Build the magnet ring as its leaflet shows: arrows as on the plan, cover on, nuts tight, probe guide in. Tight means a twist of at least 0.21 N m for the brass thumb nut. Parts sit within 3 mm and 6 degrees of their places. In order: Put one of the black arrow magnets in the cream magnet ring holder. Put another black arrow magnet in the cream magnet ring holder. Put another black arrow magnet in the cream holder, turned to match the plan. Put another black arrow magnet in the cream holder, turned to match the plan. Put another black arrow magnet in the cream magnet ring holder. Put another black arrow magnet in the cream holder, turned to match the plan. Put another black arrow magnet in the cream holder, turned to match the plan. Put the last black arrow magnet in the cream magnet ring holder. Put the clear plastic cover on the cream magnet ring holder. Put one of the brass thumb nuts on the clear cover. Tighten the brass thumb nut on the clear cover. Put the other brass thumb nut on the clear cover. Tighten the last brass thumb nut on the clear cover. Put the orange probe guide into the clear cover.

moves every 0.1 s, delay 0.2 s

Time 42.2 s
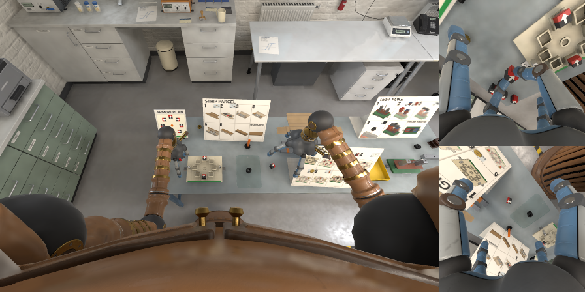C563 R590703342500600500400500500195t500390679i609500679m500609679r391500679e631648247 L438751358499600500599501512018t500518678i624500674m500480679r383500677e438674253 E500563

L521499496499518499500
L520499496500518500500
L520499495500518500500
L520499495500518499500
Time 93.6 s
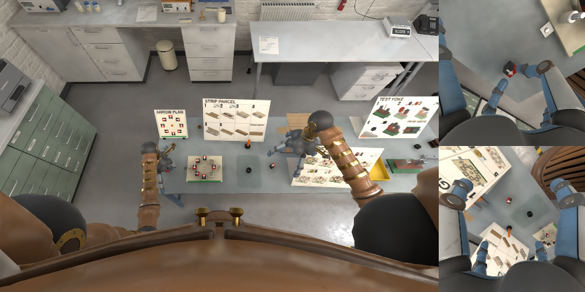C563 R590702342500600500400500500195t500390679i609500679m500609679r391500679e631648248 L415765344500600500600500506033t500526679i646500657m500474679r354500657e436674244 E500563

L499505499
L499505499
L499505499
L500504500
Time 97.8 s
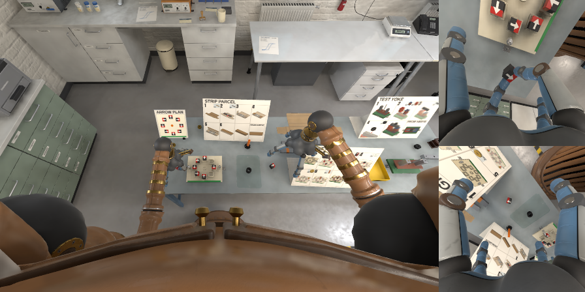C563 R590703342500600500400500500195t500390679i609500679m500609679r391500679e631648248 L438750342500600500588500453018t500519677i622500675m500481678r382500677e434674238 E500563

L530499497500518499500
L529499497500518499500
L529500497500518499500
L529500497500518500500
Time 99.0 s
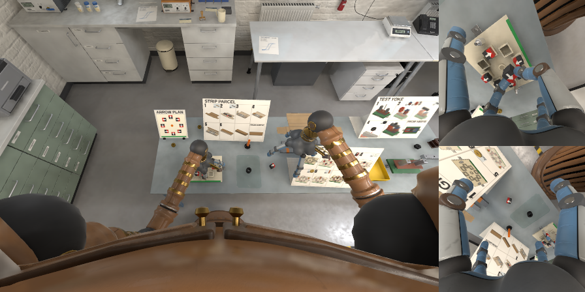C563 R590703342500600500400500500195t500390679i609500679m500609679r391500679e631648248 L479751338499600500519500402018t500519677i622500675m500481678r382500677e436674244 E500563

L507515498500509499500
L502515499500505500500
L500513499500502500500
L499510499500501499500
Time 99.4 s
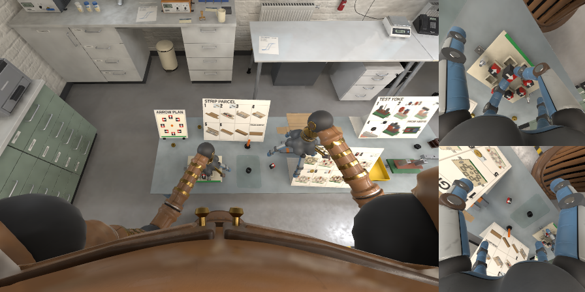C563 R590703342500600500400500500195t500390679i609500679m500609679r391500679e631648248 L484757337500600500503500400018t500519677i622500675m500481678r382500677e438674246 E500563

L499507499
L499505499
L499503499501500500500
hold
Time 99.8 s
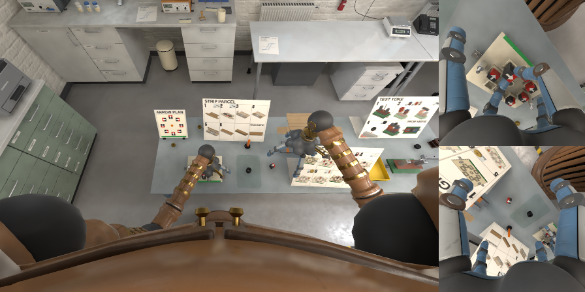C563 R590703342500600500400500500195t500390679i609500679m500609679r391500679e631648248 L485762337500600499502499400018t500519677i622500675m500481678r382500677e438674246 E500563

hold
hold
hold
hold
hold
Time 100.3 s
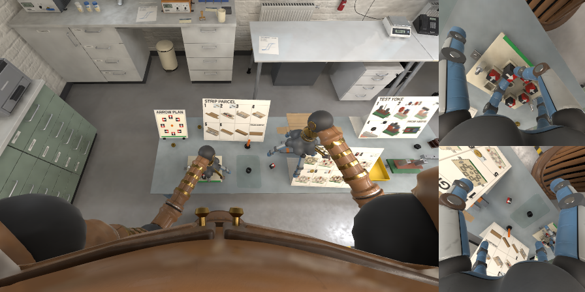C563 R590703342500600500400500500195t500390679i609500679m500609679r391500679e631648248 L485763338500600500502500400018t500519677i622500675m500481678r382500677e438674246 E500563

hold
L500499498500501500500
hold
L500500499
L499501499
L499501499
L499501499
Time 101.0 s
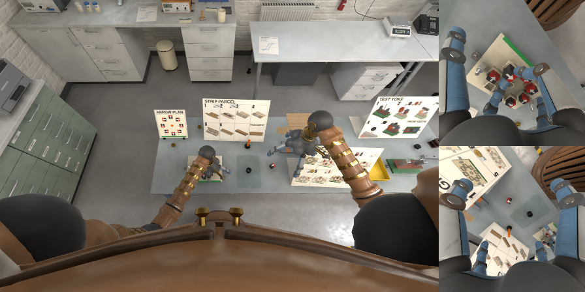C563 R590703342500600500400500500195t500390679i609500679m500609679r391500679e631648248 L485763337500600500501500400018t500519677i622500675m500481678r382500677e438674246 E500563

L499502499
L499503499
L499503499
L499502499
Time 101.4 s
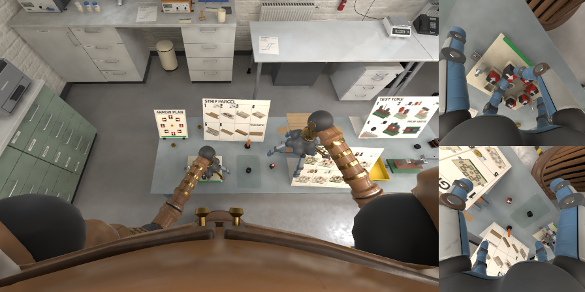C563 R590703342500600500400500500195t500390679i609500679m500609679r391500679e631648248 L485764337500600500501500400018t500519677i622500675m500481678r382500677e438674246 E500563

L499501499
hold
hold
Lt500474483m499538472r499500499
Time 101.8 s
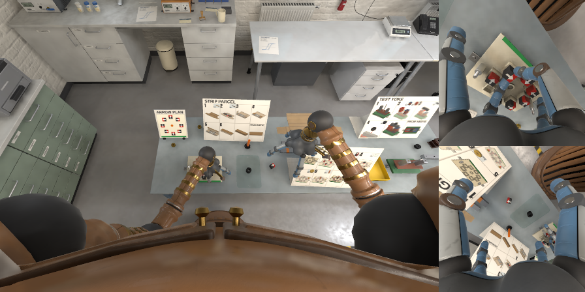C563 R590703342500600500400500500195t500390679i609500679m500609679r391500679e631648248 L485765337500600500501500400018t500519677i622500675m500481678r382500677e438674246 E500563

Lt500487493m500520489
Lt500501500m500501500r500500501
Lm500499500r500500501
Lt500501499m500499499
L499500499t500501499m500499499r500500499
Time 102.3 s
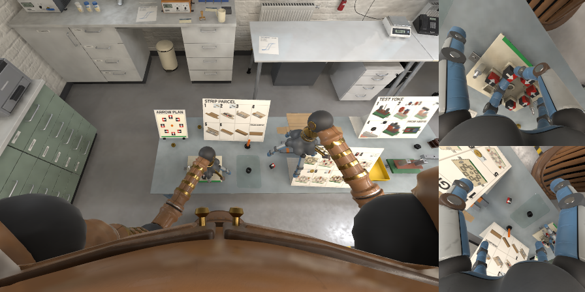C563 R590703342500600500400500500195t500390679i609500679m500609679r391500679e631648248 L485765337500600500501500400020t500520678i622500675m500480679r380500676e438674246 E500563

Lr500500499
hold
hold
hold
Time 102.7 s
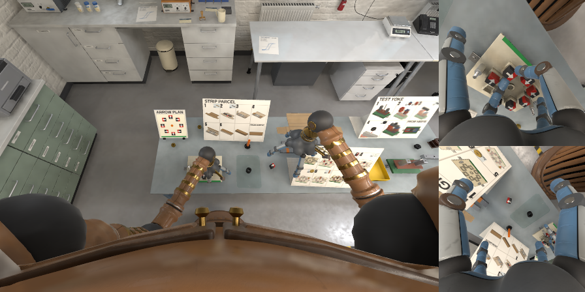C563 R590703342500600500400500500195t500390679i609500679m500609679r391500679e631648248 L485765337500600500501500400024t500522677i622500675m500478678r382500676e438674246 E500563

hold
Lr501500501
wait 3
Ri506500498r494500498
Ri516500493r484500493
Ri524500488r476500488
Ri528500483r472500483
Ri519500487r481500487
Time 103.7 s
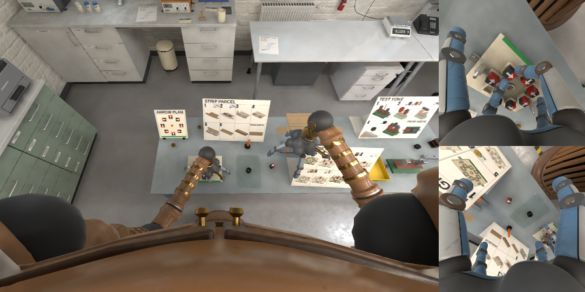C563 R590703342500600500400500500195t500390679i616500677m500609679r384500677e631648248 L485765337500600500501500400024t500522677i622500675m500478678r382500677e438674246 E500563

Ri512500490r488500490
hold
hold
R498499499500501500500t500503500m500498500e504497503 L499497499
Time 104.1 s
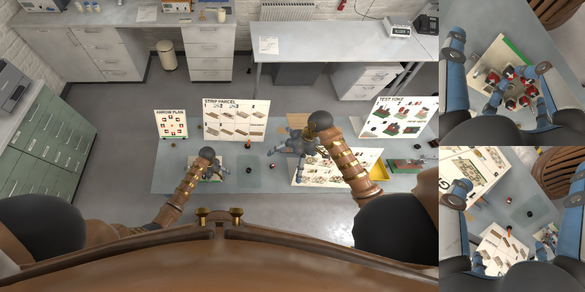C563 R590703342500600500400500500195t500390679i642500661m500609679r358500661e631648248 L485765337500600500501500400024t500522677i622500675m500478678r382500677e438674246 E500563

R498499499500502500500t500508500m500493500e507495504 L499495499
R497499499500504500500t500512500m500488500e506495504 L499493499
R496500499500506500500t500510500m500489500e504496503 L499490499i507500496m500499500r492500495
R495500499500507500500t500507500m500489500 L499486499t500501501i514500491r486500492
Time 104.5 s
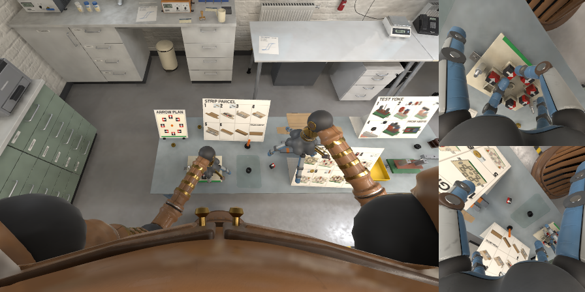C563 R589703342500600499400500503183t500399679i642500661m500602679r358500661e633647249 L485763337500600500501500400024t500522677i622500675m500478678r382500677e438674246 E500563

R494500500500509500500t500505500m500489500 L499482500t500502501i514500491m500498501r484500491
R493501500501512500500t500505500m500489500e498503503 L498478500i512500491r485500490
R492501500501514500500t500506500m500489500e503498505 L497475500i510500492r491500493
R492501500500515500500t500507500m500489500 L493473503i509500492
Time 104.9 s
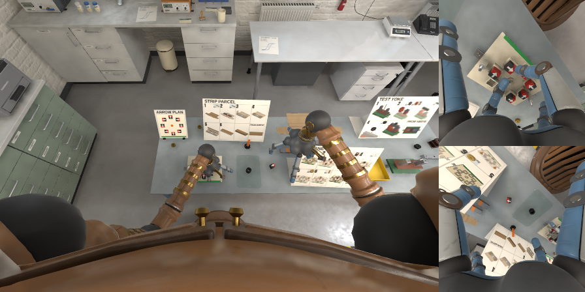C563 R587703342500600500402500518160t500408679i642500661m500587679r358500661e632648249 L484756338500600500501500400027t500524678i636500666m500477679r365500667e437675245 E500563

R490501500500517500500t500508500m500489500 L488474508t500502500m500498500r495500496
R489502500500518500500t500508500m500489500e488509503 L480480514i504500497r494500495
R488502501500518500500t500508500m500489500e498501507 L473487519t500503500m500497500r495500496
R488502501500518500500t500508500m500488500 L470493522r495500496
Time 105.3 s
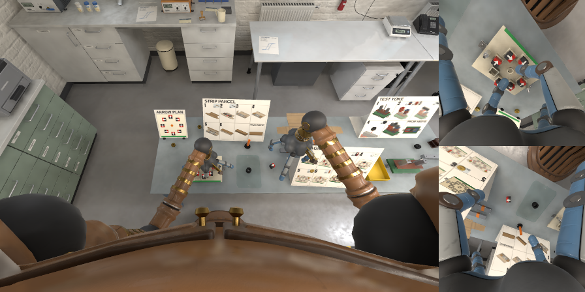C563 R582705343499600500410500543137t500418679i642500661m500574679r358500661e626652250 L478746341500600500500500400031t500525678i645500658m500475679r360500663e436676246 E500563

R487503501500518500500t500508500m500488500e485511503 L470498522t500503500m500497500r495500496
R485503501500518500500t500508500m500488500 L469500522r496500496
R485503501500518499500t500509500m500487500 L469499522t500503500m500497500
R484505501500519499500t500511500m500487500 L469499521
